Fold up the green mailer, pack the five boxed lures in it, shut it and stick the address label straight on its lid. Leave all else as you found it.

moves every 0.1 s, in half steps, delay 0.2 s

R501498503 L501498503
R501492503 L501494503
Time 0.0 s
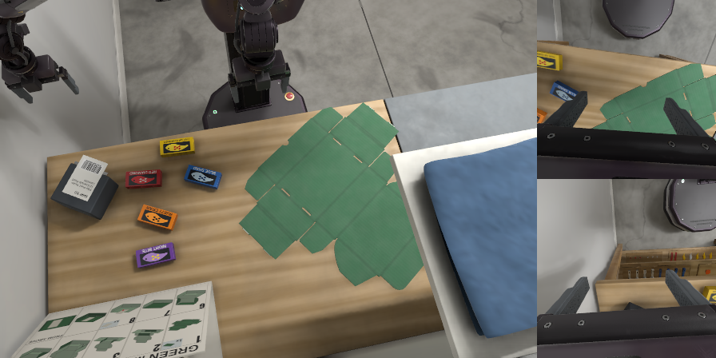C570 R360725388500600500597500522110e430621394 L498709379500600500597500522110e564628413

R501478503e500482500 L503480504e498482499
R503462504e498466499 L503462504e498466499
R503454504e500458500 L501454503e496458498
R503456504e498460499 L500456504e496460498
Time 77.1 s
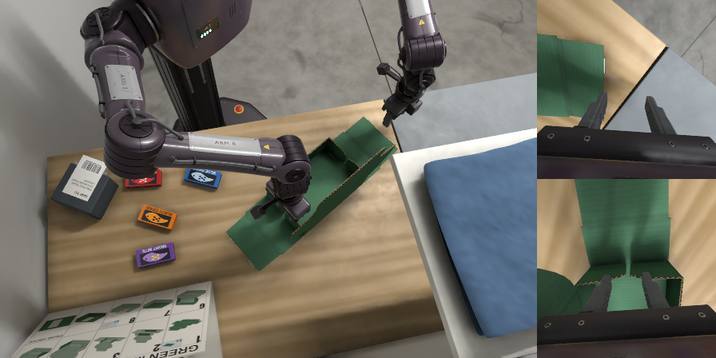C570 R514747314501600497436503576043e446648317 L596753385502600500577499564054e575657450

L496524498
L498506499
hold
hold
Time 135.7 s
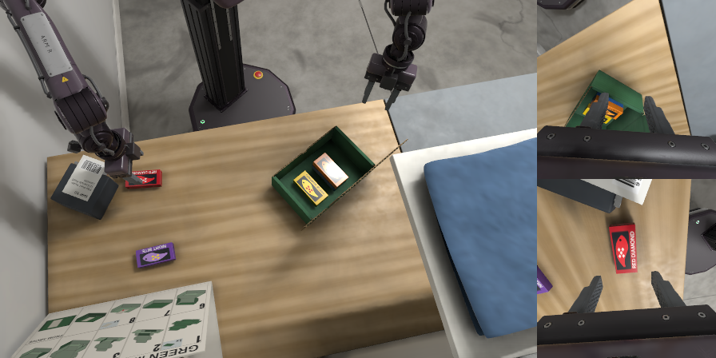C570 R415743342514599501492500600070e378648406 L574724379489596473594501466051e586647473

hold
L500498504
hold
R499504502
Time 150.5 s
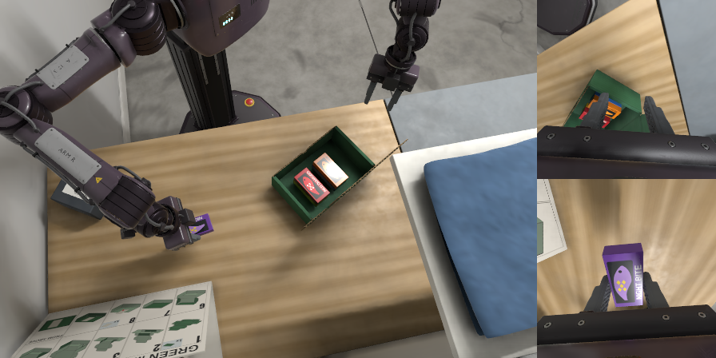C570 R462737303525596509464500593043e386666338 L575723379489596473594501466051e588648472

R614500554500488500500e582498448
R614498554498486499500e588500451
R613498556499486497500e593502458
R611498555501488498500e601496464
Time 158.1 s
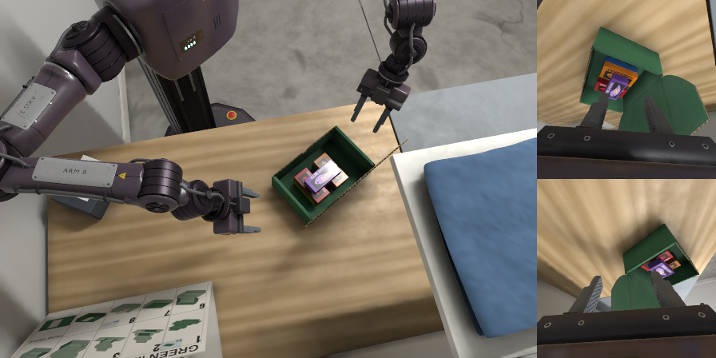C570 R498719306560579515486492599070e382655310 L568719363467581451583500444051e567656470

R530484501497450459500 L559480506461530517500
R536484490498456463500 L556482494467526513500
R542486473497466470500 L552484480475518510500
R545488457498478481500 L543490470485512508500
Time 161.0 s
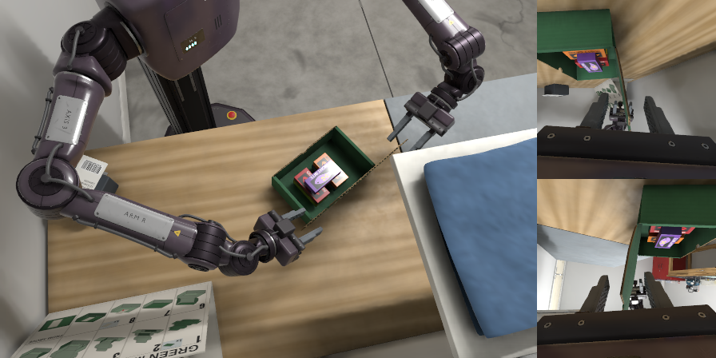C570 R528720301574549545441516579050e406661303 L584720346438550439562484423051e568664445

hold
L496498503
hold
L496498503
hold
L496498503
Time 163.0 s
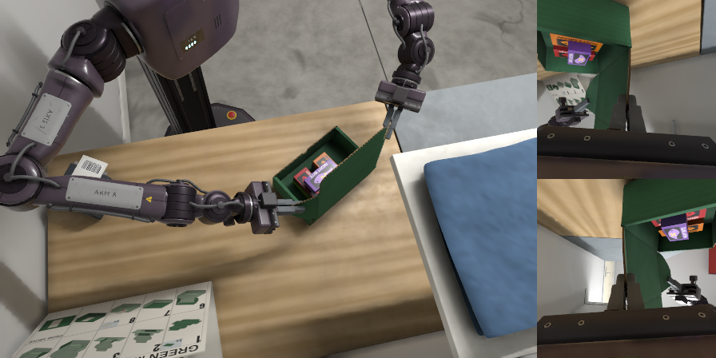C570 R523721310591542504489513599002e387667307 L576721354476543413594487468002e563674484

R499502515504546495500e524508491 L482500505496454505500
R502502514504544495500e541514488 L483502503494454504500
R503502512504542495500e551514487 L484502501494456504500
R505502513504542495500 L485502499496456505500
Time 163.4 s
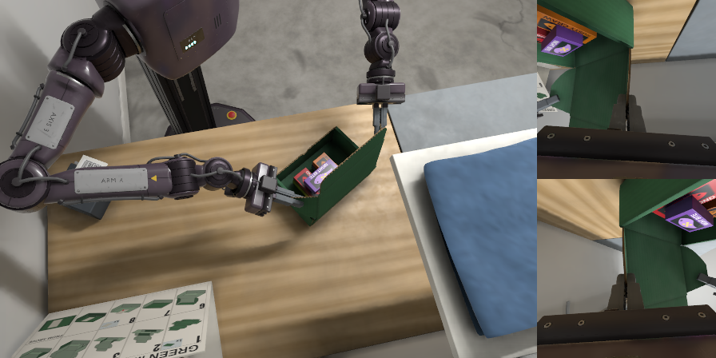C570 R523721313588539474525509596002e392669306 L572721354508539408599490504002e559674491

R505502513504544495500 L484502497496456505500
R505500513504544495500 L485500495494456504500
R507500512503542495500 L483498494494456504500
R510500511503542495500 L486496493494456504500
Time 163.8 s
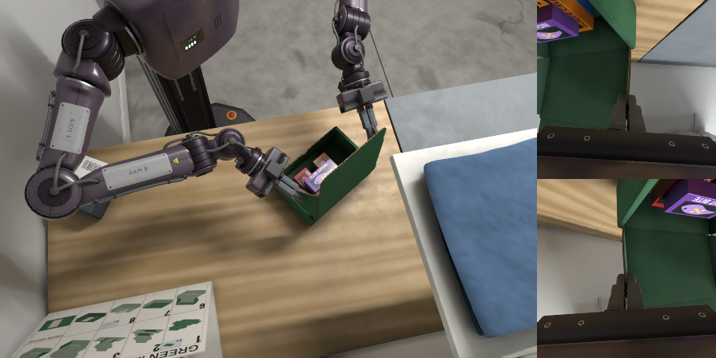C570 R524721316576537446556504583002e407674304 L569721354538537415592495539002e561679487

R510500511504542495500 L485498489494456504500
R509500509504540495500 L487498490496460505500e516532410
R504500506501524498500 L490498493496476503500e510512438
Le504502478
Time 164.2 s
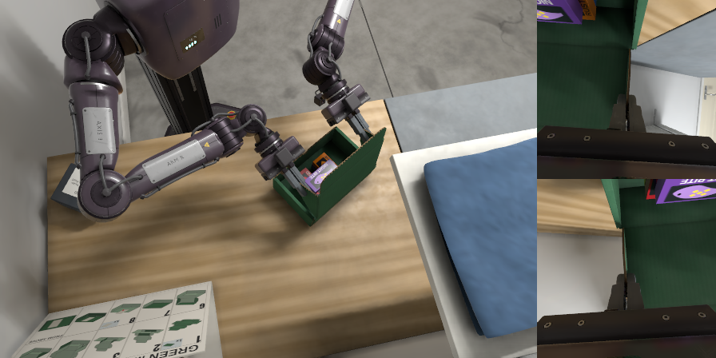C570 R526722318555537425580499559002e426681306 L566722352563537432573501568002e564688471

hold
hold
R499500502
hold
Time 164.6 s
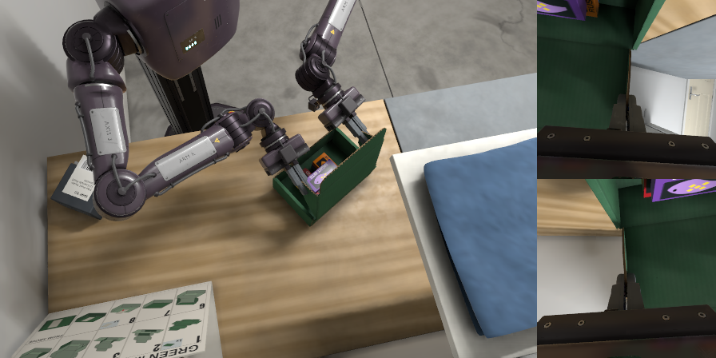C570 R526721318553536424582499557002e428681306 L566721352565536434571501570002e564688469

R499500497501492503540 L498498499502508501540
R496498494502480505540 L504494502504520500540
R494496493501466507540 L507492503505532498540
R494494490503458508540e386556512 L512492503507542499540
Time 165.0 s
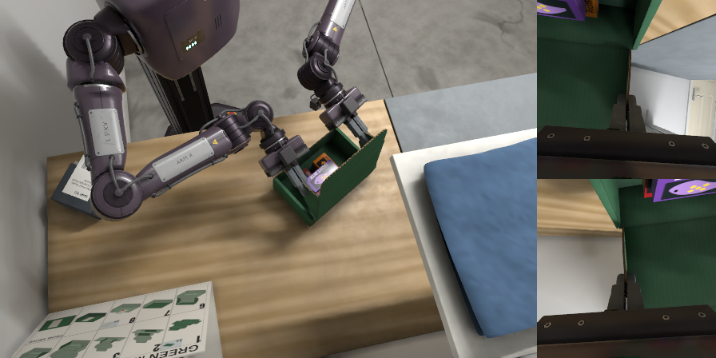C570 R526722317558538428578500563002e423683305 L567722352560538430576500565002e562689475

R493494486503454508540e384550520 L513492502509548500540
R491498478502448510540e400508514 L519496502510552502535
R493496472504440511540 L524498500512558503500
R490492469506438510540 L528494502511564505500
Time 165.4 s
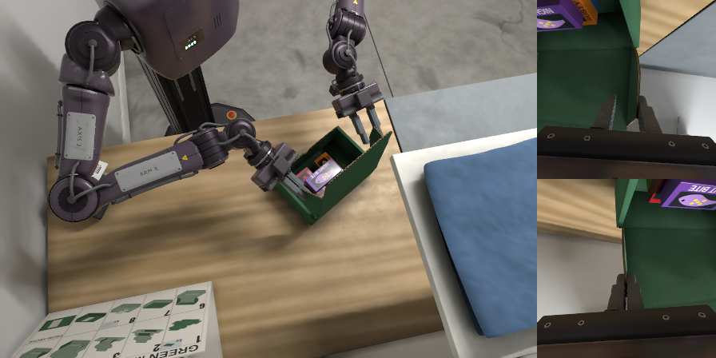C570 R525721314577544454550503586002e399690308 L570720352532544416594498534044e561681487

R484488468507436508534 L531488510508566506500
R467476467506440505500 L536476526506560505500
R444460464505450504500 L543464545505550503500
R449444476503456508500 L545462546501546498500
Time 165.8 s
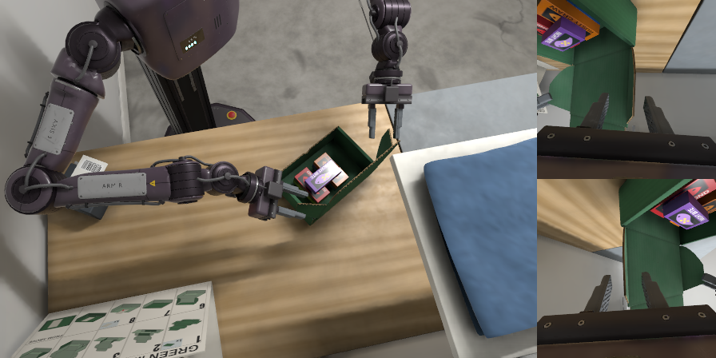C570 R522718308586550496505500600042e386680309 L578718355489550414599500488050e561676487

R482430496500454513500 L541474531494548493500
R521422512498452519500e590472465 L537492506489552486500
R546420524494452522500 L533504487486554482500
R552426529494456522500 L526510479486552482500
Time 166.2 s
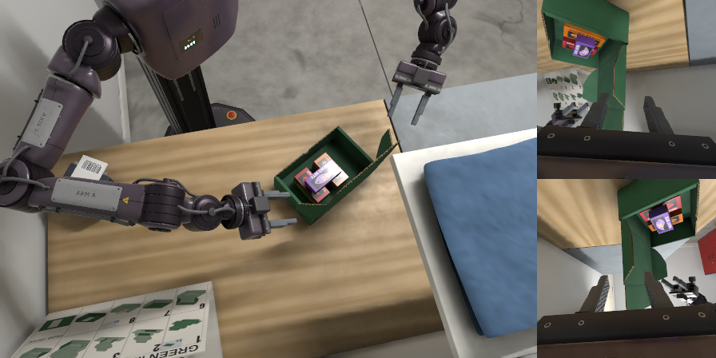C570 R517704306577558525470498595050e391674307 L587712361461549422588494453050e565674477

R548440525493464519500e627432485 L518506482485546484500
R540450519493472514500e608426501 L515502487487540485500
R537458515497476512500e602424513 L513498491490532484500
R549476504498480510500e602426524 L507494494494520488500
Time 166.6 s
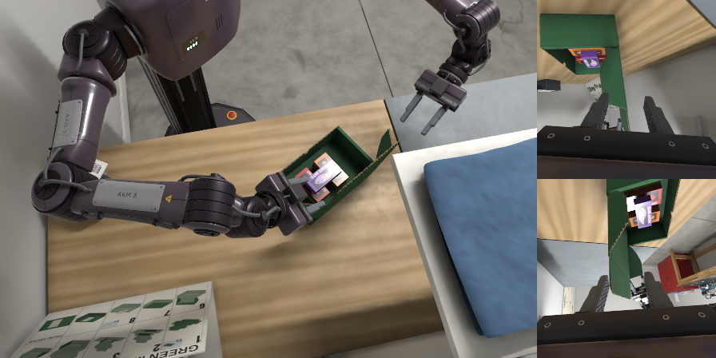C570 R528691311558569542445496583050e416660303 L593715357440546435564479426050e568664448

R559490493497486507500e601430535
R551500491e580456532
R533502491e550480521
R512504494
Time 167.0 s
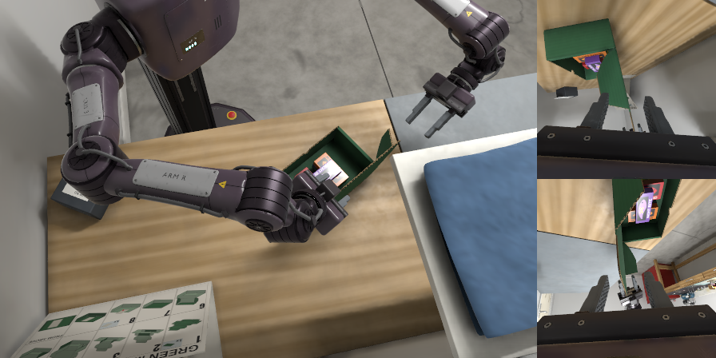C570 R540688310549573548436493576050e435646309 L595714356437548439557474422050e567660440

hold
hold
hold
hold
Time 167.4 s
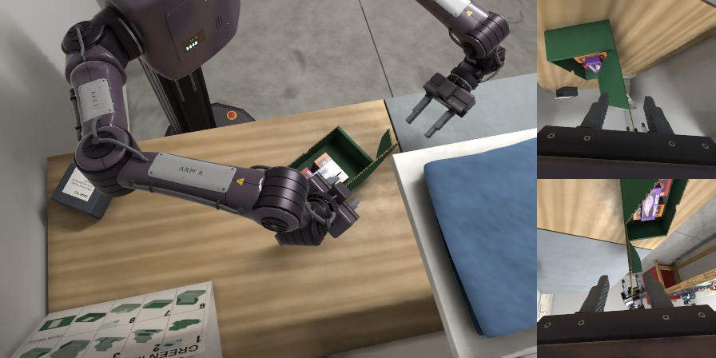C570 R541689309549573547436494577050e437645310 L594714356437548439557475422050e567660440

hold
hold
R496500503
hold
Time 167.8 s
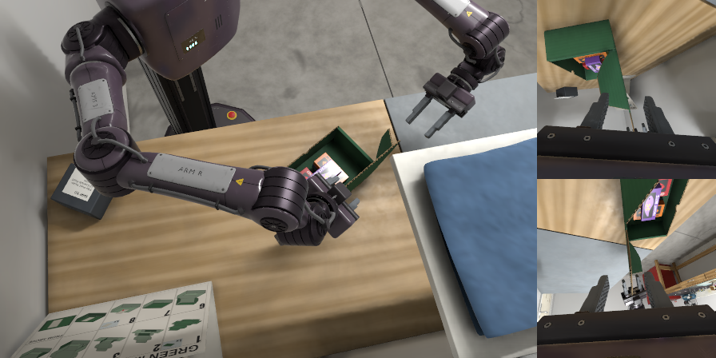C570 R542689309549573547436494577050e437646310 L595714356437548439557475422050e567660440

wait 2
R508520520498500499500
R522542537496500498500
R528552544497500496500
R526546539497500496500
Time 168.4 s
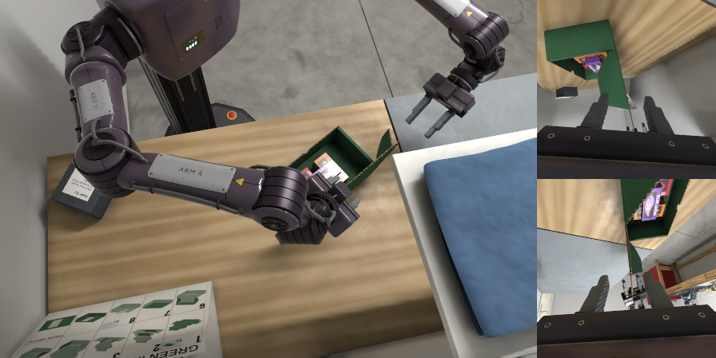C570 R544692312550573547436495577050e438649309 L594714356437548439557475422050e567660440

R513526524
R502506510
hold
hold
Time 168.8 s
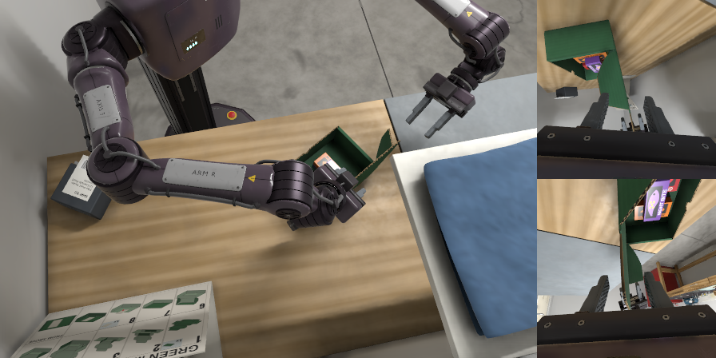C570 R549700318551573545436497577050e439653309 L595714356437548439557475422050e567660440

hold
hold
R494498499
R494498499
L495498502
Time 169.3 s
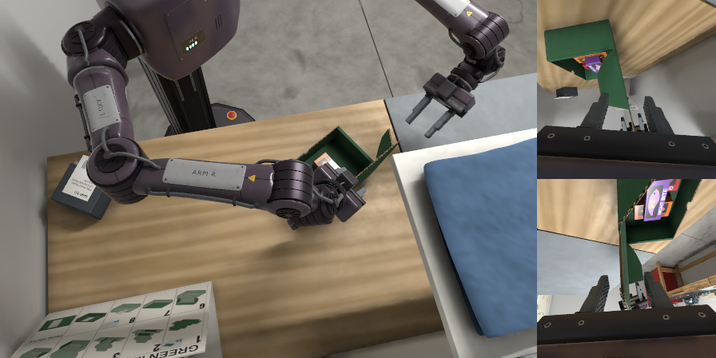C570 R548700318551573545436497577050e439653308 L595714356437548439557475422050e567660440

hold
R497498501
R497498501500500500460
R497498501500500500460
R495498502500500500460
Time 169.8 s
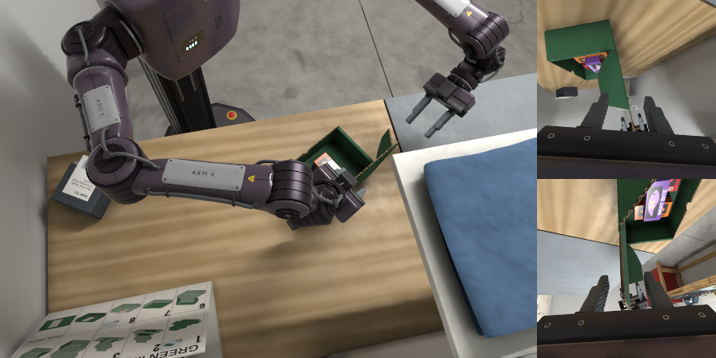C570 R548700318551573545436497577050e439653309 L595714356437548439557475422050e567660440

R495500502
hold
R497498501500500500460
R497498501
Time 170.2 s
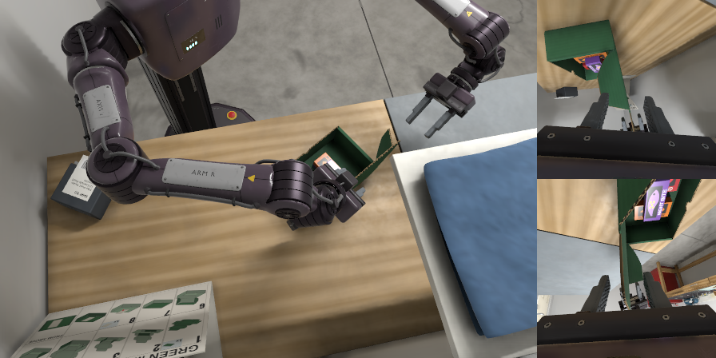C570 R548700318550573545436497577033e439653308 L595714356437548439557475422050e567660440

hold
hold
hold
R494500504497500496500
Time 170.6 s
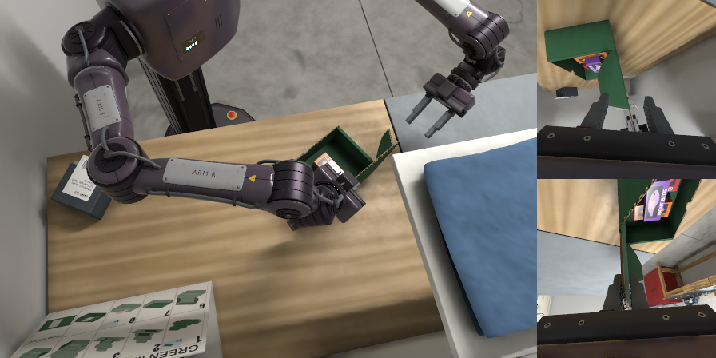C570 R548700318550574545436496577003e439653309 L595714356437548439557475422050e567660440

R489500510480500482500
R483502516464500469500
R480504519455500463500
R481504517455500461500
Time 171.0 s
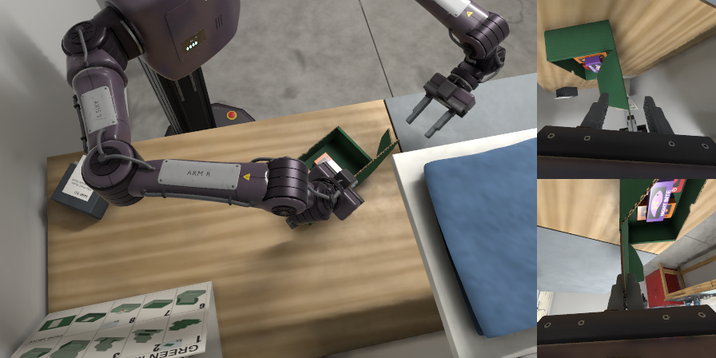C570 R548700319557573537436511577003e430656305 L595714356437548439557475422050e567660440

R483506516455500461500e434522491
R486506515455500461500e443524495
R485508517453500460500e451528496
R485510517453500460500
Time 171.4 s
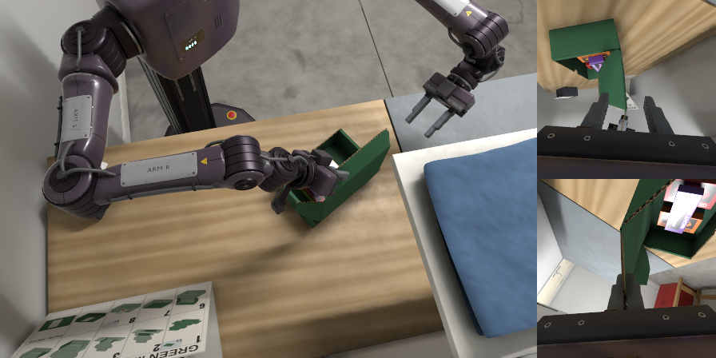C570 R544701323577563513446552566003e414661303 L594714356437548439557475422050e567661440

R487510518453498460500
R488512516455498461500
R490512513456500461500
R492512507458500462500
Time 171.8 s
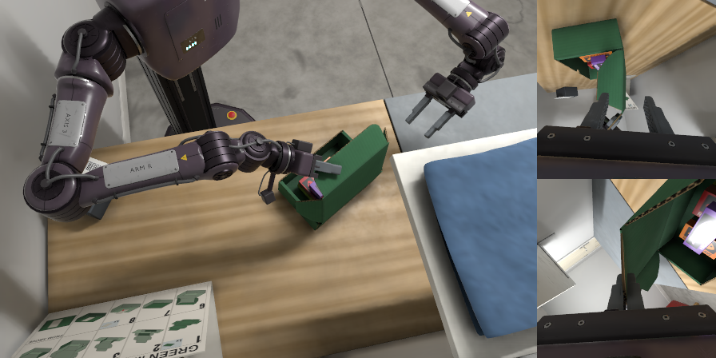C570 R541704327592539496466585540003e405670303 L594714356437548439557475422050e567661440

R496514503457500464500e511548505
R498514499459500465500e522548506
R498514499459500465500e531552508
R498514499457500464500e540552510
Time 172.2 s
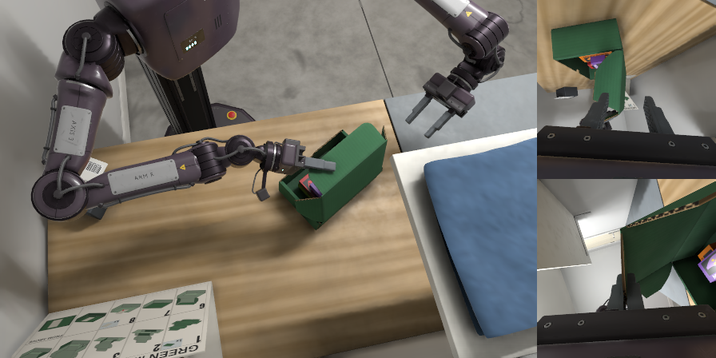C570 R540707328599511488490599511003e405680305 L594714356437548439557475422050e567661440

R498514499457500464500
R498514499457500464500
R501512498457500464500
R501510498460500468500
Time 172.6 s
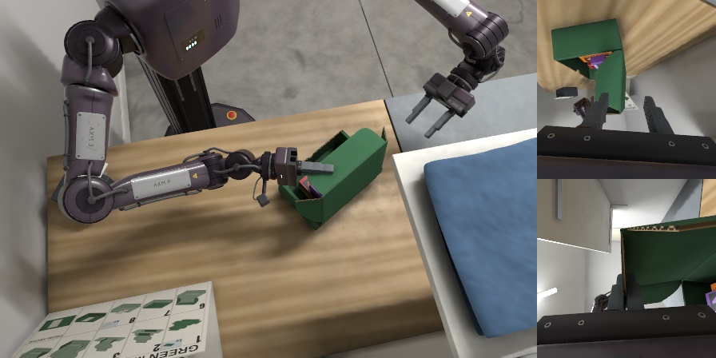C570 R540710328598482489516597480003e413691307 L595714356437548439557475422050e567661440

R500506500476500480500
hold
R498496504496500498500
hold
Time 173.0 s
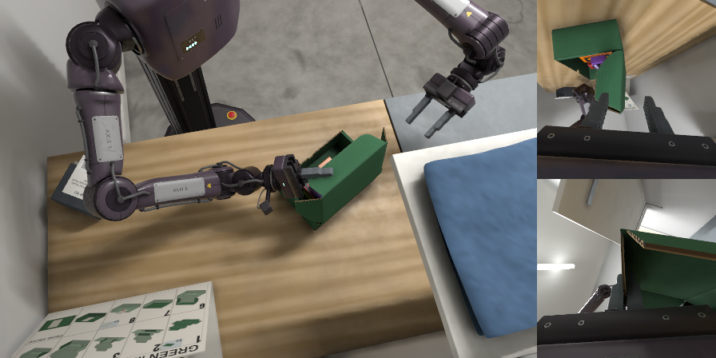C570 R541712327592462495533586460003e418697310 L595714356437548439557475422050e567661440

hold
hold
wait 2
R501498503
hold
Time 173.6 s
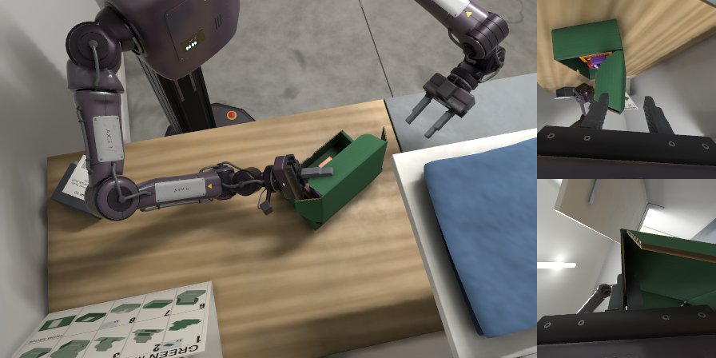C570 R541712327592462495533585460003e418697310 L595714356437548439557475422050e567661440

hold
hold
R497494501514500513535e490476489 L495498502498500499487
R497488501534500527500
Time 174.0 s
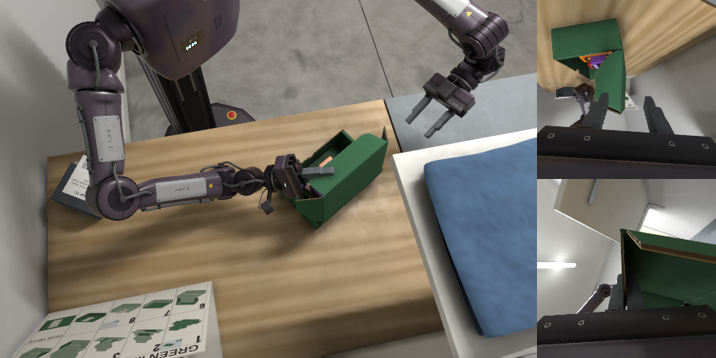C570 R541712327592462495533585460003e418698310 L594714356437548439557475422050e567661440

R498480499549500541500
R502476496560498551500
R503478493560498551500
R504482491554500545500e476426486
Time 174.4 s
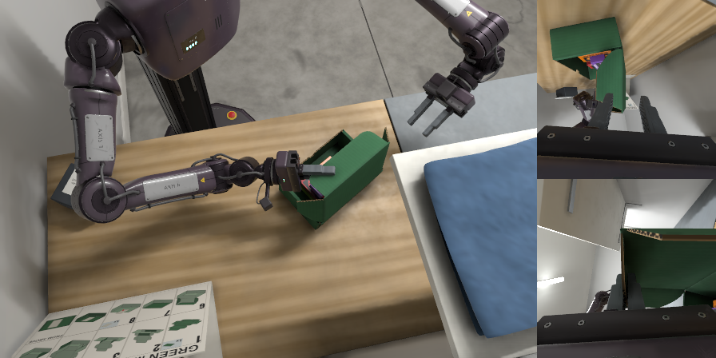C570 R542709327599488488510599488018e409685306 L594714356437548439557474422037e567661440

R488480492544500539500
R466476497535500530500
R438478495527498522500
R417480489522494515500 L495496502
